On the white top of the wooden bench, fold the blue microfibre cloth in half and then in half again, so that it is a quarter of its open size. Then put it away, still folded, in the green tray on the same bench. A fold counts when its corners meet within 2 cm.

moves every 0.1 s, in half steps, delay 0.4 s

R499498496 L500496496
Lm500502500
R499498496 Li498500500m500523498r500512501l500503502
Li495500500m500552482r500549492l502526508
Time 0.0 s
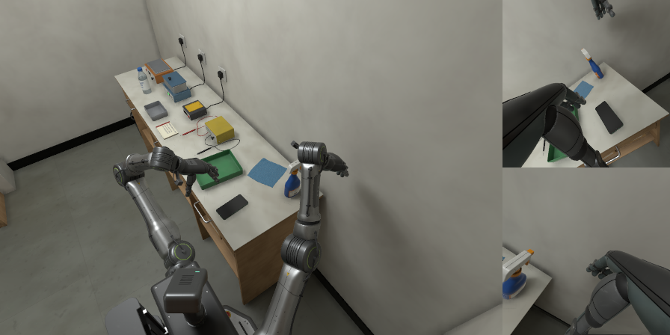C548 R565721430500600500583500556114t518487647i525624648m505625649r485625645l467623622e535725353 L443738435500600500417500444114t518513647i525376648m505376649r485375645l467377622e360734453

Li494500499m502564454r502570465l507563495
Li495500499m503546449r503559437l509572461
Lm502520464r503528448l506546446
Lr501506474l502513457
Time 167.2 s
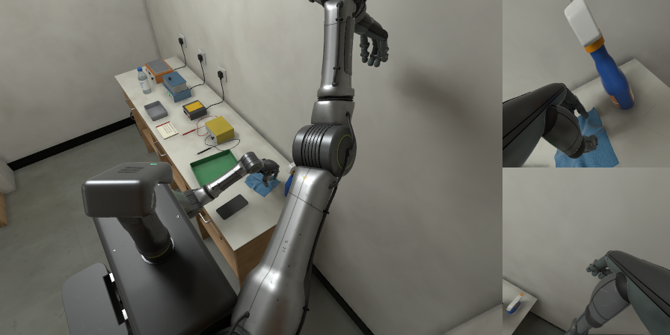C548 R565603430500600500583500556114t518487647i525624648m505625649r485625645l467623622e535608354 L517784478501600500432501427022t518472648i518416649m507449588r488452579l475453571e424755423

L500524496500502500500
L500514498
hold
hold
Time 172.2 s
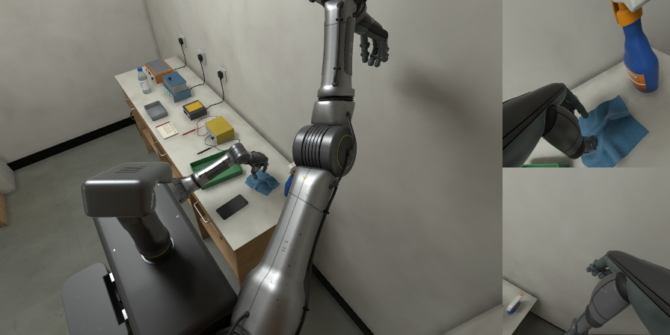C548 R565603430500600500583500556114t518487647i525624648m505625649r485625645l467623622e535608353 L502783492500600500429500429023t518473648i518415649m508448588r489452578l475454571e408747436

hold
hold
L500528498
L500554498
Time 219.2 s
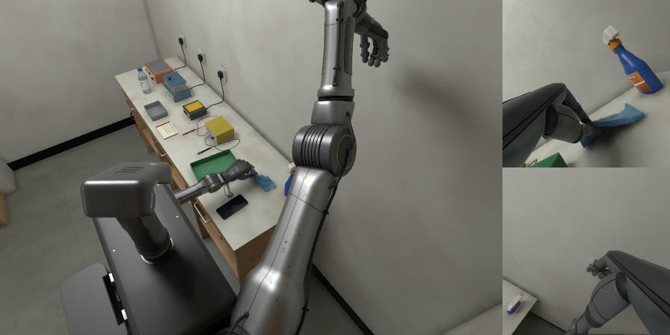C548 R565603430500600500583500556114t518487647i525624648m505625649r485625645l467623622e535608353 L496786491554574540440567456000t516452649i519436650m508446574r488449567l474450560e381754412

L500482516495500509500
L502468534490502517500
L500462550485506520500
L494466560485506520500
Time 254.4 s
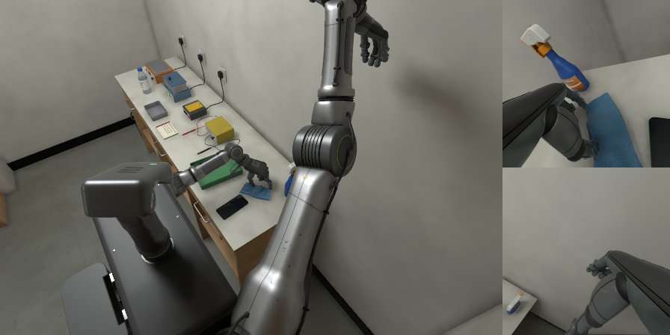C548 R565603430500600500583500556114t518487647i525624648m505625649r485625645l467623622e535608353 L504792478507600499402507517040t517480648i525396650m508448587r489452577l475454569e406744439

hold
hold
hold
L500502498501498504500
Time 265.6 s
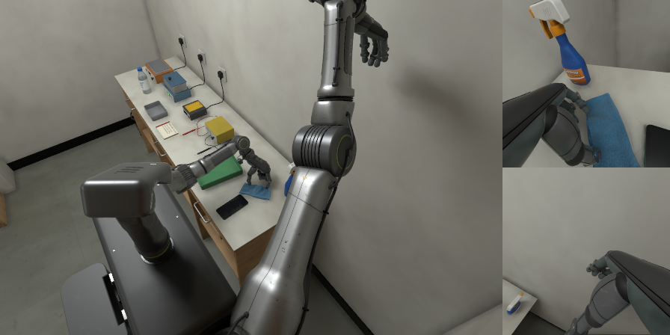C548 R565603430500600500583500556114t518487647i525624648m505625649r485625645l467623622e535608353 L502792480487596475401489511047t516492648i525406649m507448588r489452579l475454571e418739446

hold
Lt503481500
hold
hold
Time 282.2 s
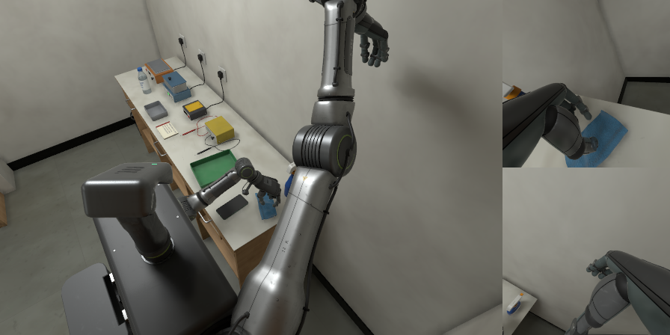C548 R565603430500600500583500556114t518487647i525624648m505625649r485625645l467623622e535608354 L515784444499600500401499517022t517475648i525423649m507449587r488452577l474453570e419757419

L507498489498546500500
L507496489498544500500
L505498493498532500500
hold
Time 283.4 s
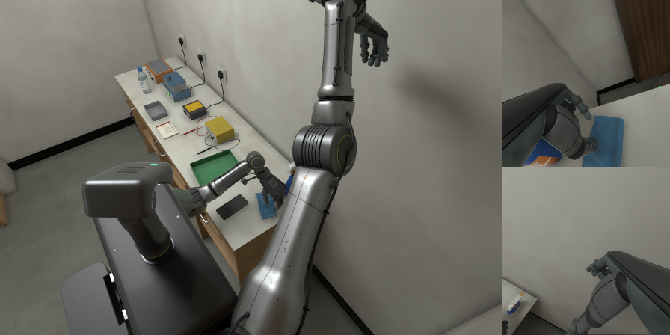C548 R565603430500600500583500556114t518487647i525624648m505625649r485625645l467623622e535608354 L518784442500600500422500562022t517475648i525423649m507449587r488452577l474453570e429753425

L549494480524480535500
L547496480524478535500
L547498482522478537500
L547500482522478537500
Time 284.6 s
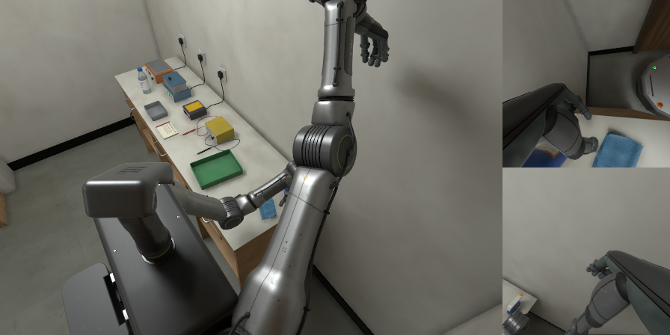C548 R566603430500600500583500556114t518487647i525624648m505625649r485625645l467623622e535608354 L536785437444581517424442528022t517475648i525423649m507449587r488452577l474453570e473745407

hold
hold
hold
hold
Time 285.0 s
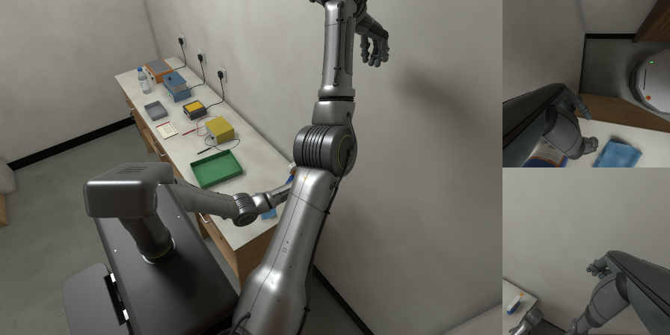C548 R566603430500600500583500556114t518487647i525624648m505625649r485625645l467623622e535608354 L541786435430569517433428518022t517475648i525423649m507449587r488452577l474453570e485737405

L489498493497510492500
L479498487494520485500
L470498484490530481500
L464496483489534478500
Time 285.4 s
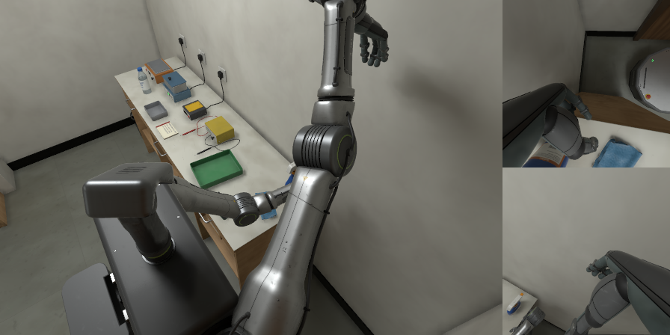C548 R565603430500600500583500556114t518487647i525624648m505625649r485625645l467623622e535608354 L541786435430569518433428517022t517475648i525423649m507449587r488452577l474453570e485737405

L464496483489534478500
L464498485489534478500
L466500486489534478500
L468500486490532481500
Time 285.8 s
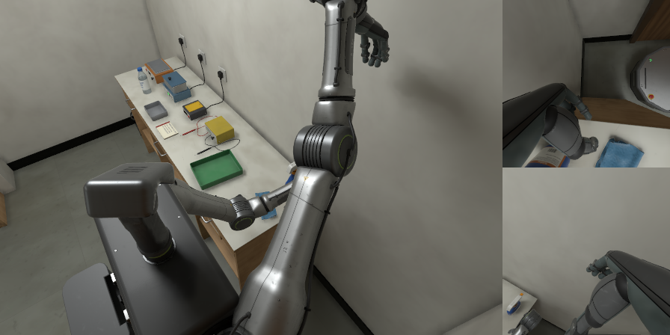C548 R565603430500600500583500556114t518487647i525624648m505625649r485625645l467623622e534608354 L538786434440576523430435529022t517475648i525423649m507449587r488452577l474453570e478744402

L477500489492522485500
L487498494
L494498497498504498500
hold
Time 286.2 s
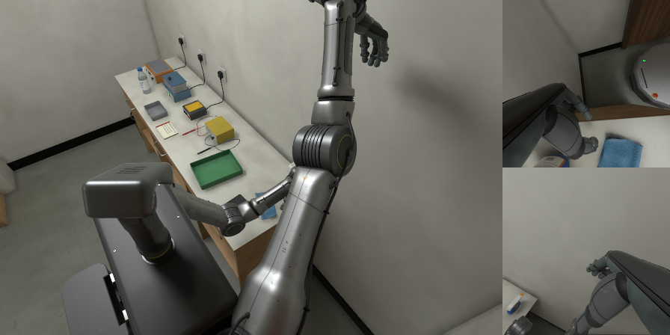C548 R565603430500600500583500556114t518487647i525624648m505625649r485625645l467623622e534608354 L534787432455584529429446546022t517475648i525423649m507449587r488452577l474453570e469750400

hold
hold
L485494504491500489500
L472490513481502475500
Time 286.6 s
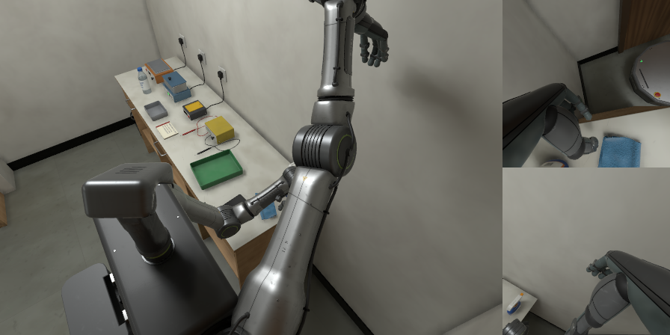C548 R565603430500600500583500556114t518487647i525624648m505625649r485625645l467623622e535608354 L532787432459587529430450551022t517475648i525423649m507449587r488452577l474453570e466752400

L459488521474502466500
L455488523471502462500
L455490525469502460500
L455490523469502460500
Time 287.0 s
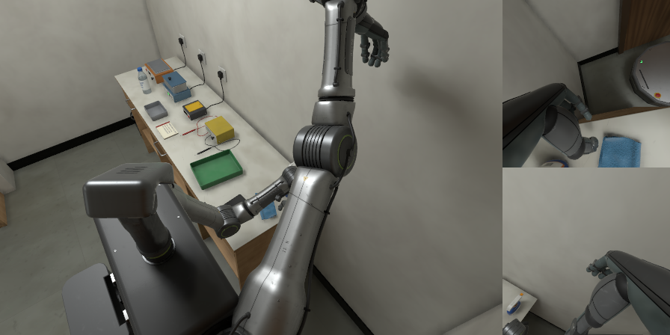C548 R566603430500600500583500556114t518487647i525624648m505625649r485625645l467623622e535608354 L531786432464589527428455553022t517475648i525423649m507449587r488452577l474453570e463753402

L457492523469502460500
L457492521469502462500
L457496521467502462500
L457500521467502462500
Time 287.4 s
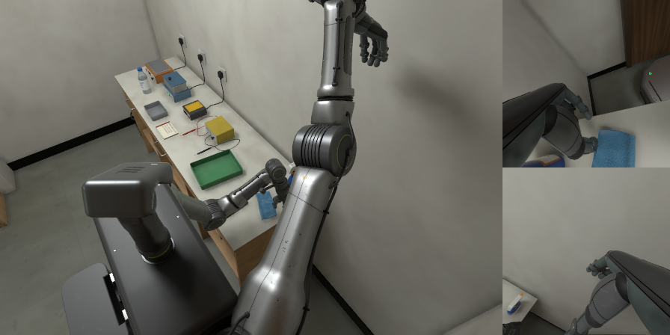C548 R565603430500600500583500556114t518487647i525624648m505625649r485625645l467623622e535608354 L525785436484598512422480559022t517475648i525423649m507449587r488452578l474453570e446755413

L461512521467500460500
L467524518469500462500
L478528513477498471500
L487526506
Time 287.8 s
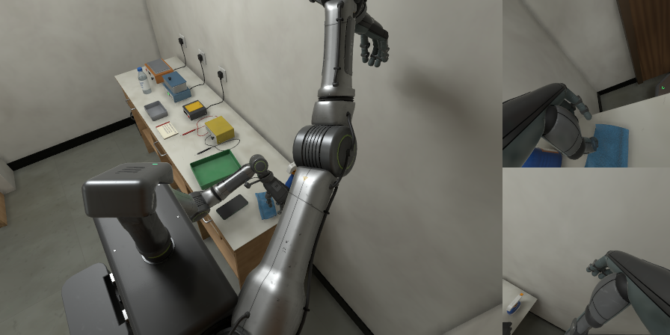C548 R565603430500600500583500556114t518487647i525624648m505625649r485625645l467623622e535608354 L520785438505600496422507562022t517475648i525423649m507449587r488452578l474453570e428755423

L494520501
L498512498
hold
hold
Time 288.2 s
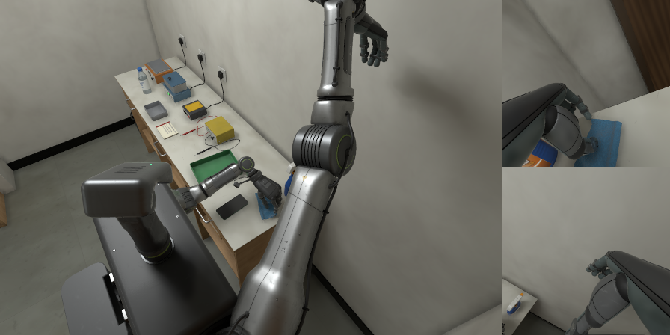C548 R565603430500600500583500556114t518487647i525624648m505625649r485625645l467623622e535608353 L516789440522596482425528559022t517475648i525423649m507449587r488452578l474453570e417754426

hold
L500502498503500504500
L500502500507500509500
L500504502509500511500
L497504506509500511500
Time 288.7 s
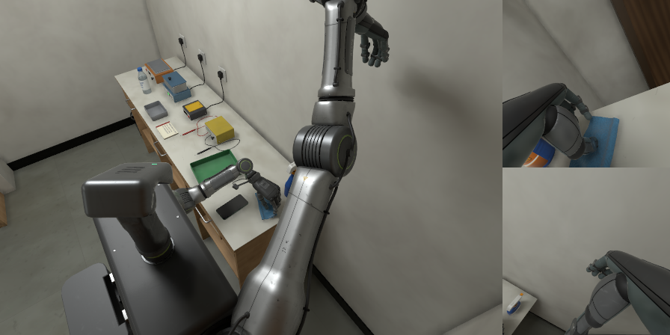C548 R565603430500600500583500556114t518487647i525624648m505625649r485625645l467623622e535608354 L516790440523596482425529559021t517475648i525423649m507449587r488452578l474453570e416754425

L497502508509500511500
L495502511511500511500
L495504511511500511500
L493504511511500511500
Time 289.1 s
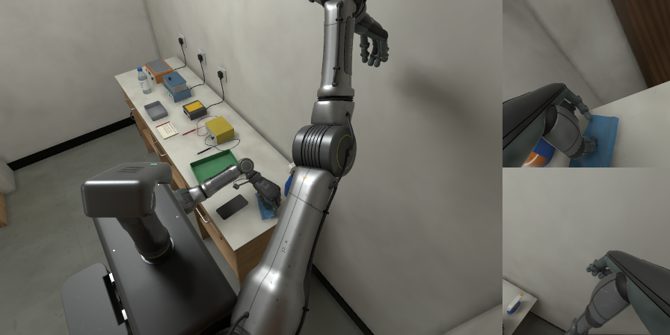C548 R565603430500600500583500556114t518487647i525624648m505625649r485625645l467623622e535608353 L516791441519597485424524560019t517473648i525423649m507449587r488452578l474453570e418754425

L493504511510500513500
L493504511510500513500t499503500
L495504511510500513500
L495504511509500511500
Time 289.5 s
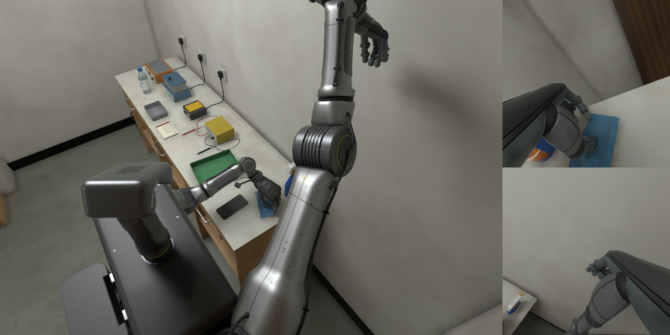C548 R565603430500600500583500556114t518487647i525624648m505625649r485625645l467623622e535608353 L515792443512599490422516561019t517473648i525423649m507449587r488452578l474453570e420754426

L494504513509500511500
L492504513509502509500
L490502517507502507500
L488502519
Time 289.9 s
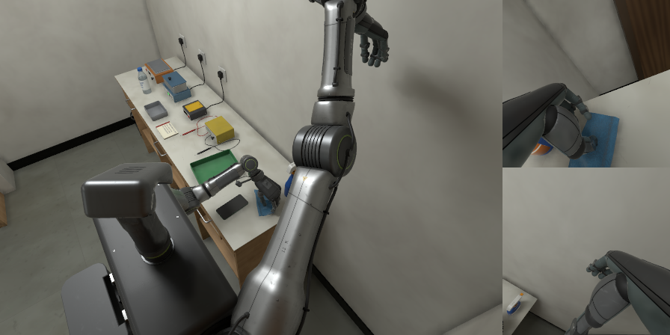C548 R565603430500600500583500556114t518487647i525624648m505625649r485625645l467623622e535608354 L514792446505600496421507561020t517473648i525423649m507449587r488452578l474453570e422753426

L490502515502500502500
L493502509
hold
hold
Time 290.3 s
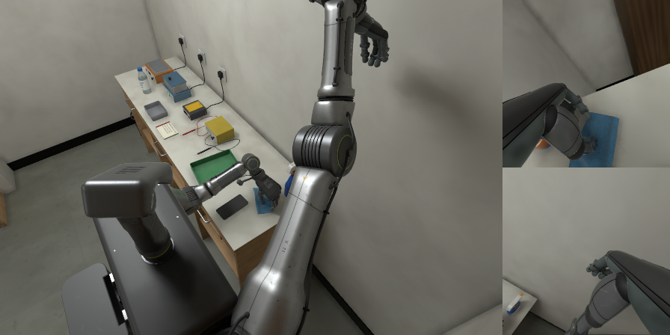C548 R565603430500600500583500556114t518487647i525624648m505625649r485625645l467623622e535608354 L513793448500600500422500562021t517475648i525423649m507449587r488452578l474453570e423753427

hold
R499498494
R499488494e496486500 L498492500e506488501
R499472494e496468500 L498474500e506472501
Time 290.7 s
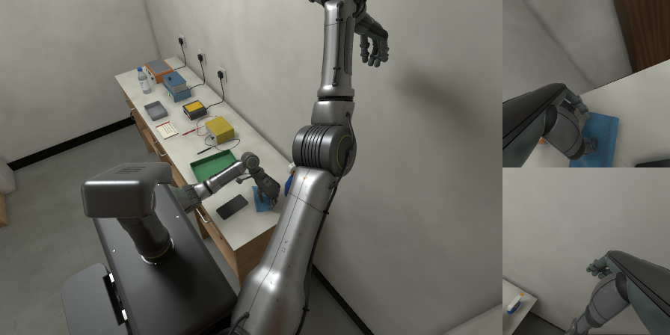C548 R565603430500600500583500556114t518487647i525624648m505625649r485625645l467623622e535608354 L512793450500600500421500562021t517475648i525423649m507449587r488452578l474453570e423752428

R499452494e494448497 L498454498e506456501
R497440494e490432497 L500438496e508446503
R497436492e490430497 L500434496e508442503
R497444492e498444502 L500442496e508442501
R499464494e503464504 L500460498e508454499
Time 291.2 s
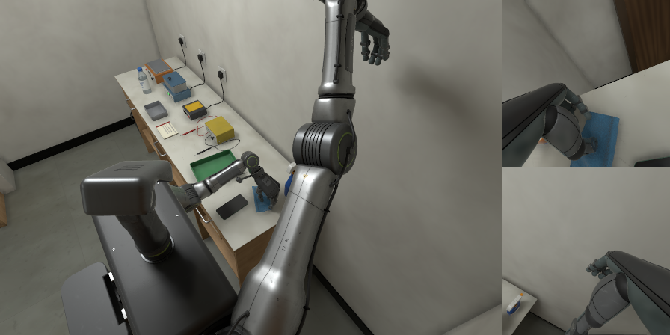C548 R566600430500600499583501556114t518487647i525624648m505625649r485625645l467623622e535604353 L511790450499600500421500562022t517475648i525423649m507449587r488452578l474453570e423749428

L500480498
hold
hold
hold
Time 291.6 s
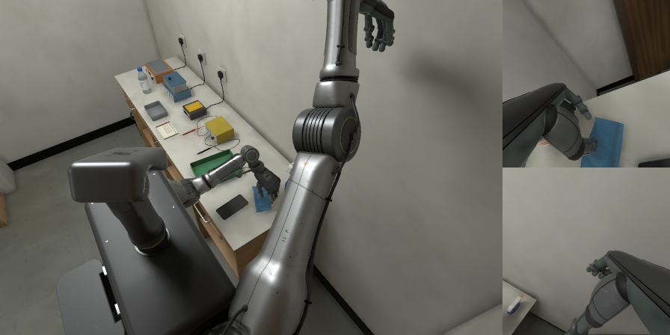C548 R565591430500600500583500556114t518487647i525624648m505625649r485625645l467623622e535595353 L512781450499600500421500562022t517476648i525423649m507449587r488452578l474453570e423740428

hold
R497496492
L498496500500504500500t501500500i495491500m500500501r500500501l501500501
L495494505500516500500t501503500i495487500
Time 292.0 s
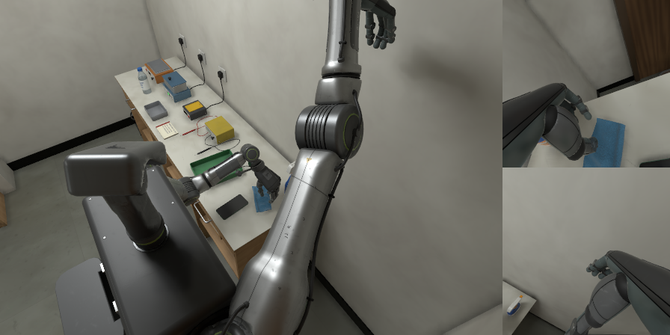C548 R566591430500600499583500556114t518487647i525624648m505625649r485625645l467623622e535595354 L512780450499600500421500562022t517476648i525423649m507449587r488452578l474453570e423739428

L492492513500530500500t501506500i494486500
L488490519500540500500
L486490518500544500500
L485488520500544500500
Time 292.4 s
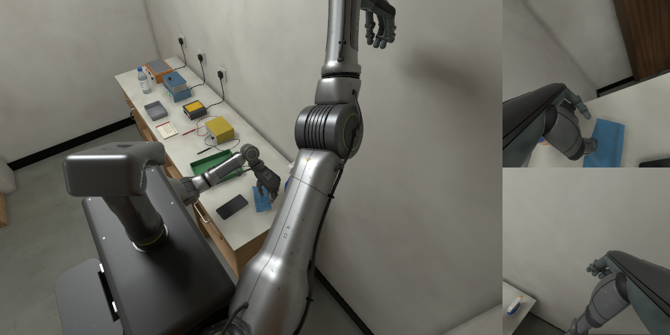C548 R565590430500600500583500556114t518487647i525624648m505625649r485625645l467623622e535595354 L511780450499600500423500564026t517476648i521415649m507449588r488452578l475453571e423739429

L488488519500544500500
L488488519500544500500
L488488519500544500500
L487488521500544502500
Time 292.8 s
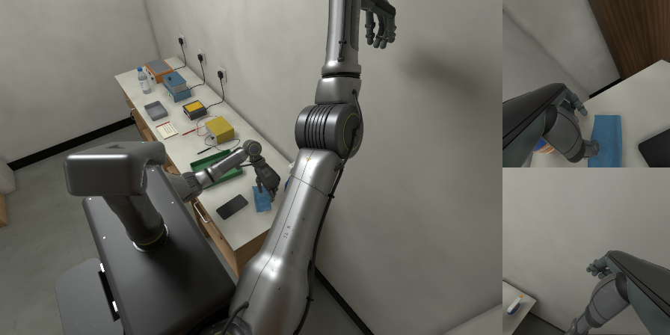C548 R565590430500600500583500556114t518487647i525624648m505625649r485625645l467623622e535595354 L510779453500600500437500578035t518481648i518407649m507449588r488452578l475453571e426736432

L487488521500544502500
L487488521500546502500
L488490517498542500500
L493492511
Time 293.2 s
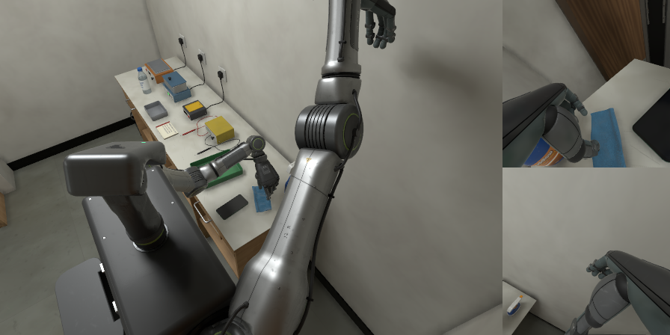C548 R565590430500600500583500556114t518487647i525624648m505625649r485625645l467623622e535595354 L507778457500600500460500592035t518481648i518407649m507449588r488452578l475453571e433732437

L496494503500514500500
hold
hold
hold
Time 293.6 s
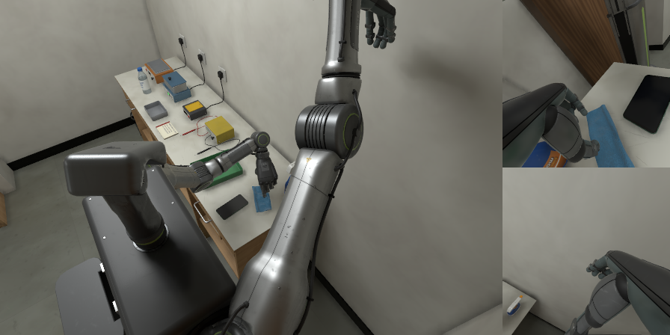C548 R566590430500600500583500556114t518487647i525624648m505625649r485625645l467623622e535595354 L506777461500600499482501598035t518481648i518407649m507449588r488452578l475453571e438728440

L510502485509490505500
L521506474517480510500
L533508464522470515500
L537508458526466515500
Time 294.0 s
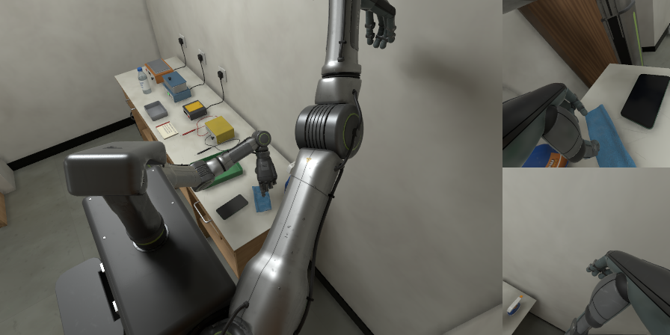C548 R565590430500600500583500556114t518487647i525624648m505625649r485625645l467623622e535595354 L506776461500600500484500599035t518481648i518407649m507449588r488452578l475453571e439728440

L539508459526466515500
L537508458528466516500
L537508460528466516500
L537508458529466514500
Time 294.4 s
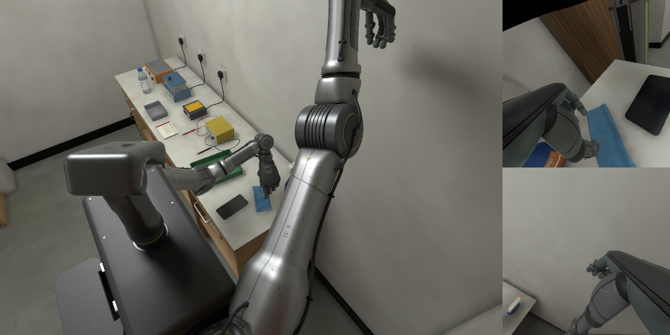C548 R565590430500600499583500556114t518487647i525624648m505625649r485625645l467623622e535595354 L509778457493599509472489595035t518481648i518407649m507449588r488452578l475453571e441732435

L537510458529466514500
L539510459527468513500
L539510461526468515500
L539510461528468516500
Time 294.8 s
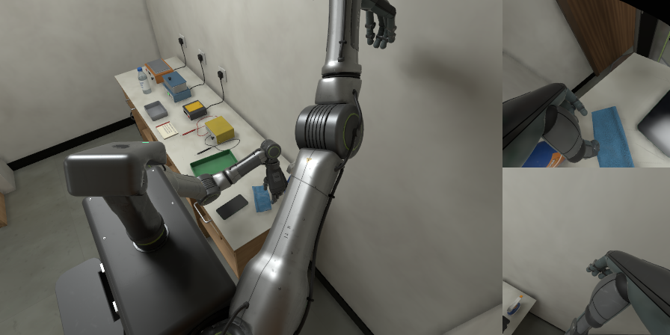C548 R565590430500600500583500556114t518487647i525624648m505625649r485625645l467623622e535595354 L515780452481596521456472586035t518481648i518407649m507449588r488452578l475453571e447736426

L539510461528466516500
L539510461528466516500
L539510461528466516500
L537510462526470515500
